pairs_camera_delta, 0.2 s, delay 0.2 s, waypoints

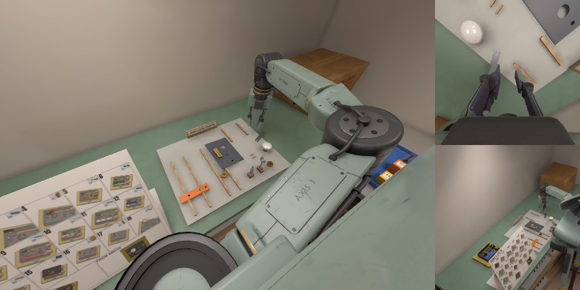R 165 -100 699, -1 67 74, -96 -21 18, 30. Base. Head -30 48. Camera 542, 0 -67 -74

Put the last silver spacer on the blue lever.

position x=+43 y=-3 z=+19 rotation rx=+0.4 ry=+10.1 rz=+10.4 grip=+3
